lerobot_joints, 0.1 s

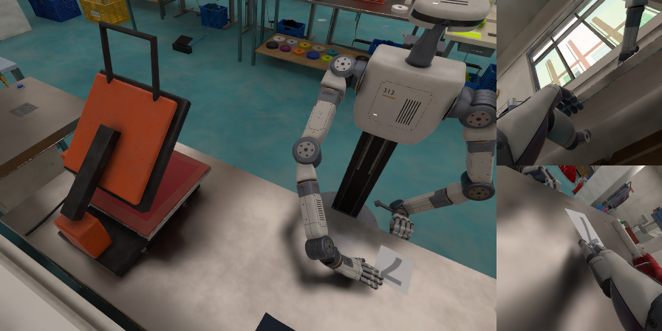R joints 59 1 -86 36 121 -59 -106, 560 77 720, 8 21 -97, -43 89 16, 30, tips 55 104 75, 26 144 96, 4 154 101, -17 145 97, -40 123 85. L joints -4 31 -81 68 -109 -104 142, 286 197 688, 97 1 -24, -24 0 -97, 40, tips 15 -19 124, 21 -74 125, 4 -74 126, -12 -75 121, -28 -77 109. Torso joints 704. Base. Camera 1077 -57 1712, -60 -33 -73, -50 87 2
{"right_j1.pos": 58.7, "right_j2.pos": 1.4, "right_j3.pos": -85.8, "right_j4.pos": 35.6, "right_j5.pos": 120.6, "right_j6.pos": -58.9, "right_j7.pos": -106.5, "right_grip.pos": 32, "right_thumb_x.pos": 55.4, "right_thumb_y.pos": 103.9, "right_thumb_z.pos": 74.6, "right_index_x.pos": 26.5, "right_index_y.pos": 144.4, "right_index_z.pos": 95.8, "right_middle_x.pos": 3.6, "right_middle_y.pos": 154.4, "right_middle_z.pos": 100.5, "right_ring_x.pos": -17.4, "right_ring_y.pos": 145.1, "right_ring_z.pos": 97.1, "right_little_x.pos": -40.0, "right_little_y.pos": 122.8, "right_little_z.pos": 85.1, "left_j1.pos": -4.4, "left_j2.pos": 31.0, "left_j3.pos": -81.5, "left_j4.pos": 67.7, "left_j5.pos": -109.3, "left_j6.pos": -104.3, "left_j7.pos": 142.4, "left_grip.pos": 42, "left_thumb_x.pos": 14.7, "left_thumb_y.pos": -19.1, "left_thumb_z.pos": 124.3, "left_index_x.pos": 20.9, "left_index_y.pos": -74.0, "left_index_z.pos": 125.3, "left_middle_x.pos": 4.0, "left_middle_y.pos": -74.2, "left_middle_z.pos": 125.5, "left_ring_x.pos": -12.4, "left_ring_y.pos": -74.7, "left_ring_z.pos": 121.4, "left_little_x.pos": -27.6, "left_little_y.pos": -76.7, "left_little_z.pos": 109.4, "t1.pos": 703.7, "forward.pos": 0.0, "left.pos": 0.0, "turn_left.pos": 0.0}

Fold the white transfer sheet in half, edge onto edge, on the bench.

{"right_j1.pos": 57.8, "right_j2.pos": 6.9, "right_j3.pos": -88.2, "right_j4.pos": 48.4, "right_j5.pos": 117.0, "right_j6.pos": -53.6, "right_j7.pos": -99.5, "right_grip.pos": 28, "right_thumb_x.pos": 55.4, "right_thumb_y.pos": 103.9, "right_thumb_z.pos": 74.6, "right_index_x.pos": 27.5, "right_index_y.pos": 140.9, "right_index_z.pos": 99.3, "right_middle_x.pos": 5.4, "right_middle_y.pos": 149.3, "right_middle_z.pos": 106.5, "right_ring_x.pos": -18.1, "right_ring_y.pos": 144.5, "right_ring_z.pos": 97.1, "right_little_x.pos": -39.9, "right_little_y.pos": 122.8, "right_little_z.pos": 85.1, "left_j1.pos": -4.3, "left_j2.pos": 31.0, "left_j3.pos": -81.5, "left_j4.pos": 67.8, "left_j5.pos": -109.2, "left_j6.pos": -104.3, "left_j7.pos": 142.4, "left_grip.pos": 42, "left_thumb_x.pos": 14.8, "left_thumb_y.pos": -18.9, "left_thumb_z.pos": 124.0, "left_index_x.pos": 20.8, "left_index_y.pos": -74.0, "left_index_z.pos": 126.0, "left_middle_x.pos": 4.1, "left_middle_y.pos": -74.3, "left_middle_z.pos": 125.5, "left_ring_x.pos": -12.4, "left_ring_y.pos": -74.5, "left_ring_z.pos": 121.3, "left_little_x.pos": -27.2, "left_little_y.pos": -76.4, "left_little_z.pos": 109.4, "t1.pos": 703.5, "forward.pos": 0.0, "left.pos": -0.1, "turn_left.pos": 0.0}
